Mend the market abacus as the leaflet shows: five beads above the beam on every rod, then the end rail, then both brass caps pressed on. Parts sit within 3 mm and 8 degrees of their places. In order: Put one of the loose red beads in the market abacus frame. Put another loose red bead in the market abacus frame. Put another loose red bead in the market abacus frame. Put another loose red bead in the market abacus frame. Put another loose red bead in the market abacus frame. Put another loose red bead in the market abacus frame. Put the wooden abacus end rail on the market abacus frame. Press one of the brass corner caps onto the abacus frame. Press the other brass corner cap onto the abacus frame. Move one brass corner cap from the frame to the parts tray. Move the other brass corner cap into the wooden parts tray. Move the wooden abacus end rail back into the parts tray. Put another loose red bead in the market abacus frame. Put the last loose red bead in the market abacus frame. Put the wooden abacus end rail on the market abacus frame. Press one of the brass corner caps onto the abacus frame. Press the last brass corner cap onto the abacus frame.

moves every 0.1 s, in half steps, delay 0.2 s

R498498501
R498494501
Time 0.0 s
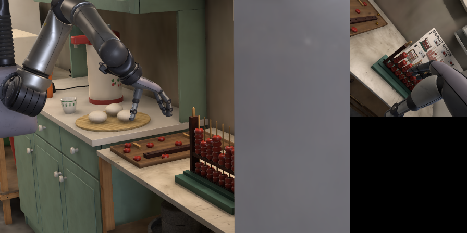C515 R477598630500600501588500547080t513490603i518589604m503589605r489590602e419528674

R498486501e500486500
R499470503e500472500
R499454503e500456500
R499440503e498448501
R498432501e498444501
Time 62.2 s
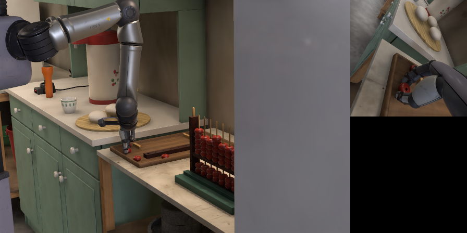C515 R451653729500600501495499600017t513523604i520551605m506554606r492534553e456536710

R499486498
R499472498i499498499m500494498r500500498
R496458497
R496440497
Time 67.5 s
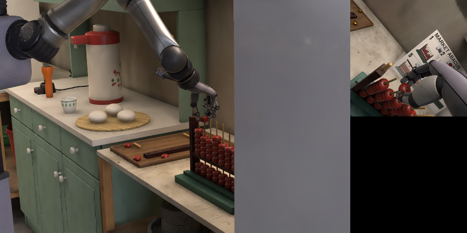C515 R514606650501600501588499547016t512523604i520550605m504554605r492536547e452512672

hold
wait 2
Rt500506499i500499500m500495499
Rt499500500i500499500m500499500
Rt500498500i500502500m500501500
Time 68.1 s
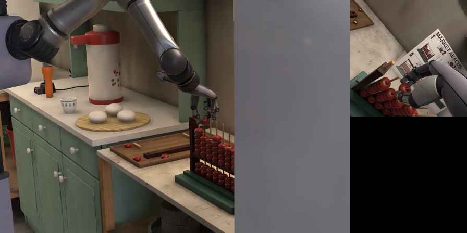C515 R514608650501600501588499547016t512523604i520550605m504554605r492536547e453513672

Rt500497500i500503500m500503500
Rt500497500i500505500m500504500
Rt500493500i500510500m500508500r500499502
Rt500493500i500512500m500509499r500499504
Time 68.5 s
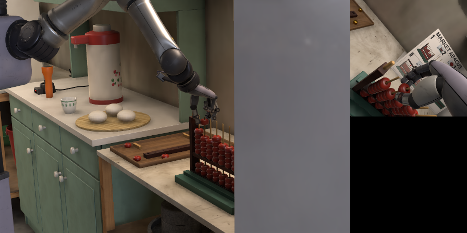C515 R514608650501600501588499547020t512521605i520552605m504556606r492536547e453513672

Rt501494500m501507499r500499504
Rr500499505
Rr500499505
hold
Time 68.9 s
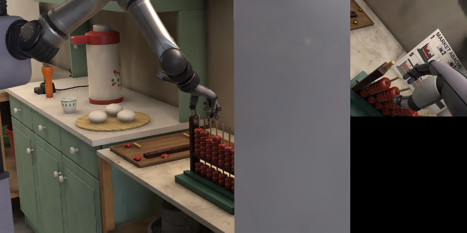C515 R514608650501600501588499547037t512514605i520564605m505565605r492535550e453513672

hold
Rr500500501
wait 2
R498490501
R498482501
R498464501
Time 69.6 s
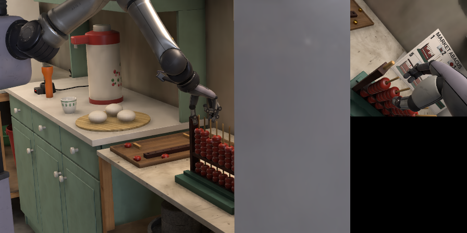C515 R514608650501600501588499547040t513513605i520565605m505566605r492534555e453513672

R499450503
R497432506e478470523
R491420518
R479428545
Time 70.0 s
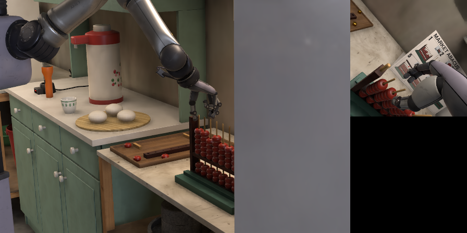C515 R514604650501600501588499547040t513512605i520565605m505566605r492534555e452511673

R467444574498496501500
R458470599e456456557
R453492611501492502500
R450514610501492502500
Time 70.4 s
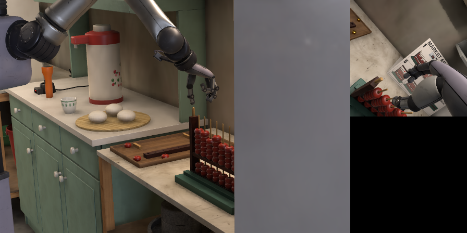C515 R512593655501600501588499547040t513512605i520565605m505566605r492534555e446505680

R450530606501492502500
R449546600500492500500
R449556595500492500500
R450566590500492500500
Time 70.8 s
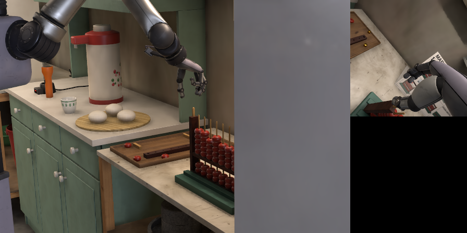C515 R505593672500600501586500551040t513512605i520565605m505566605r492534555e440499688

R455574585500492500500
R456582580500492500500
R454588576500492500500
R454592572500492500500
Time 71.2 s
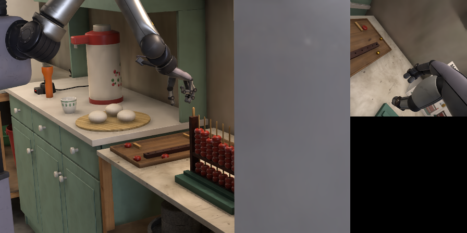C515 R497603686500600501584499554040t513512605i520565605m505566605r492534555e440500692

R455596569500494500500
R461598564500494500500
R465602557500494500500
R473602548500494500500
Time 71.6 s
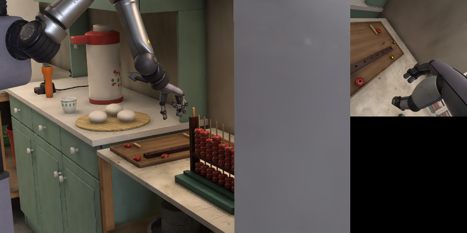C515 R491617698500600501582500558040t513512605i520565605m505566605r492534555e445507699

R479598538500494500500
R484586529
R486572521
R490554515
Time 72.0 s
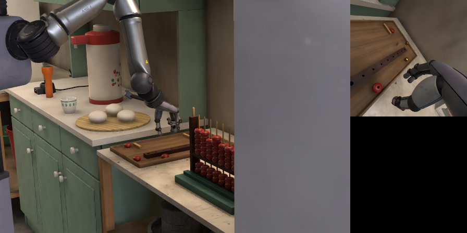C515 R486633706500600500580500560040t513512605i520565605m505566605r492534555e451520708

R491538509
hold
R496510502
hold
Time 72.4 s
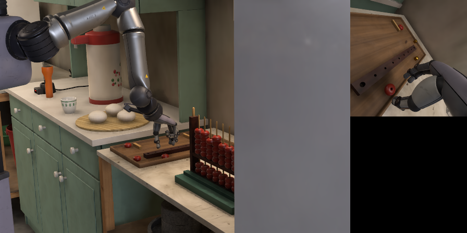C515 R485643709500600500579500561040t513512605i520565605m505566605r492534555e453529711

R498500501
hold
hold
R498502501
R496508502
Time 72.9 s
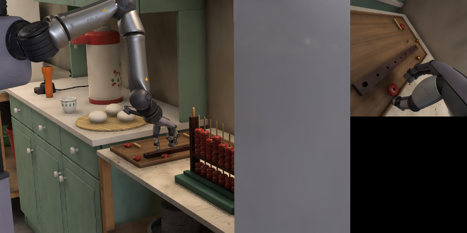C515 R485645709500600500579500561040t513512605i520565605m505566605r492534555e454531711

R496518502
R499526503
R499532503
R499532503
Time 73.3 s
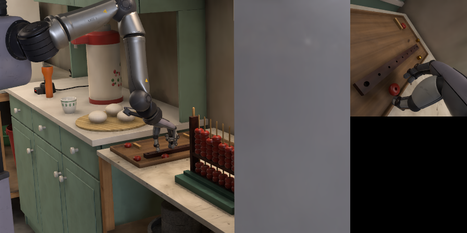C515 R484647709500600500579500561040t513512605i520565605m505566605r492534555e454532712

R498528501
R498522501
Re501518506
hold
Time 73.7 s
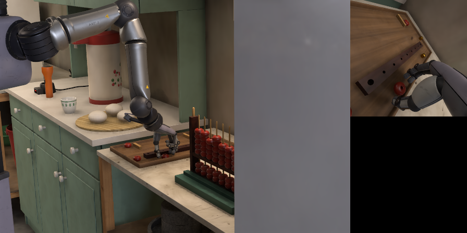C515 R485652710500600500579500561040t513512605i520565605m505566605r492534555e455537712

R498500501
hold
hold
Rt500505500i500495500m500495500
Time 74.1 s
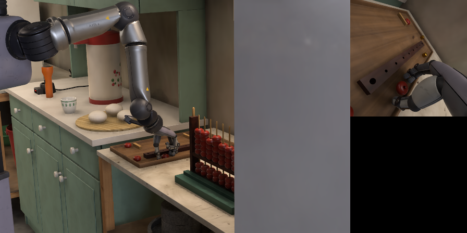C515 R485653710500600500579500561040t513512605i520565605m505566605r492534555e455539713

hold
Rt500505500i500495500
Rt500505500i500495500m500496500
Rt500505500i500495500m500496500
Rt500505500i500495500m500496500
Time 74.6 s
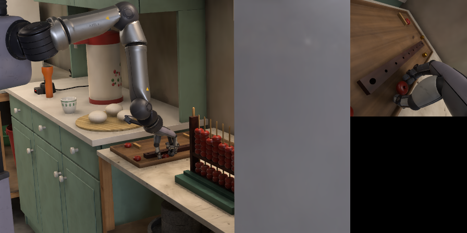C515 R485653710500600500579500561031t513517605i520561605m505561605r492534555e455539713

Rt500505500i500495500m500496500
Rt500505500i500495500m500496500
Rt500505500i500495500m500496500
Rt500503499i500499500m500499500
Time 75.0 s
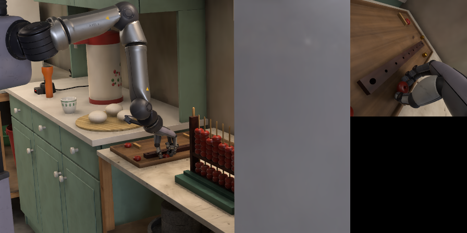C515 R485653710500600500579500561021t513522605i520555605m505557605r492534555e455539713

Rt500507498i499497499m500498499r500500499
Rt501512496i499496498m500496498r500500497
Rt501512496i499494498m500495498
Rt501512497i499493498m500494498
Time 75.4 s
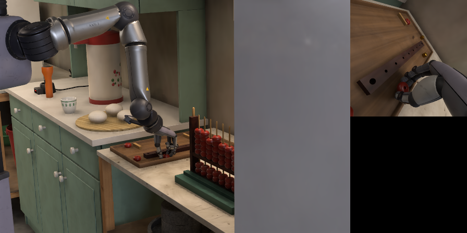C515 R485653710500600500579500561019t513523605i520554606m505556605r492534555e455539713

Rr500500498
R498494501r500500498
R497486499r500500498
R497474499
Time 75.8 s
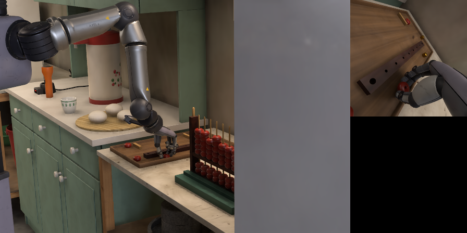C515 R485653710500600500579500561017t513524604i520553605m506556605r492534552e455539713

R497460499r500500498
R498444501
R496426500
R499410498500502500500r500501498
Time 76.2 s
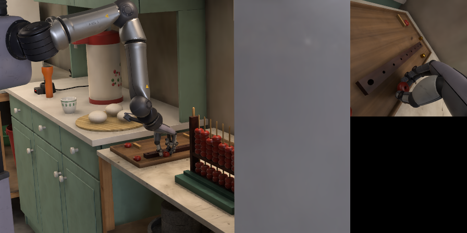C515 R485650710500600501579500561017t513524605i520553605m506555605r492534550e455536713

R501396493500504500500
R506388486500506500500
R510386476500506500500
R516386467500506500500r500501500
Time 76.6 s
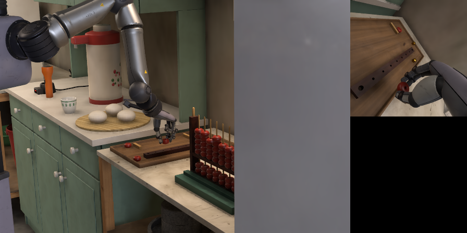C515 R485638709500600500580500560017t513524605i520553605m506555605r492535548e451524711

R520390457500506500500e452410435
R526396447500508500500
R531402438500508500500
R534410432500508500500e462442416
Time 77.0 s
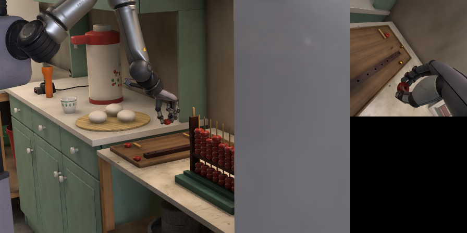C515 R487620705500600501582500558017t513524605i520553605m506555605r492535547e444508703

R538414426500508500500e466458448
R539420420e474476489
R543426418498506501500
R544434413498506501500
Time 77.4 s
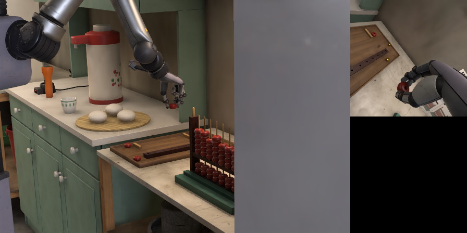C515 R492605695500600501584499554017t513524605i520553605m506555605r492536547e438498691

R546444408498508501500
R547454400500508500500
R547464396500508500500
R547474396500508500500
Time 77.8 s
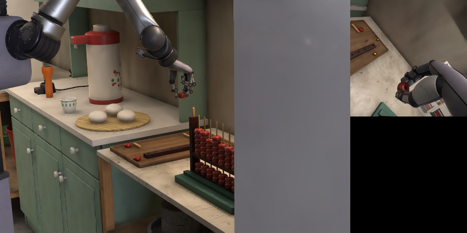C515 R500595682500600501586500552017t513524605i520553605m506555605r492536547e436496690

R549486397
R550494394499506498500
R549500392
R545508397
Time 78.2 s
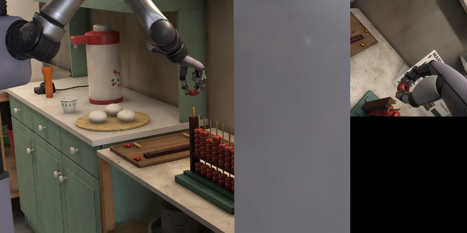C515 R508590666500600501588500548017t513524605i520553605m506555605r492536547e441500685

R539516407
R530528428
R518542452e527540452
R509546475
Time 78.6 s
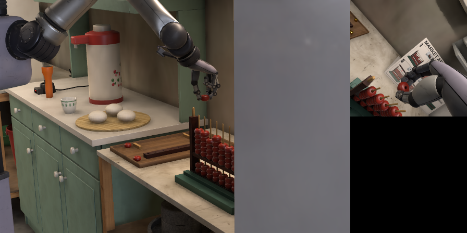C515 R515591649500600501588499547017t513524605i520553605m506555605r492536547e448507676

R502542490
R499528498
R498516501
hold
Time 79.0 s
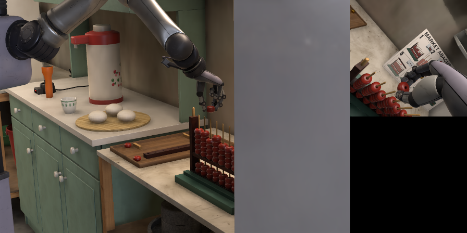C515 R518598643500600501588499547017t513524605i520553605m506555605r492536547e452512670

hold
hold
hold
R498500501
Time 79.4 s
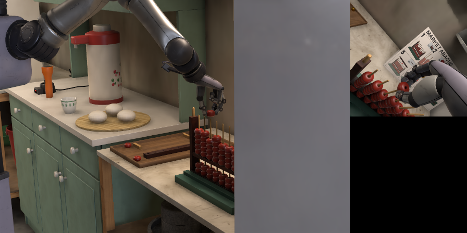C515 R518600643501600501588499547017t513524605i520553605m506555605r492536547e452513669

R498502501
R497508499
R497512499
R497516499
R497518499
R497518499
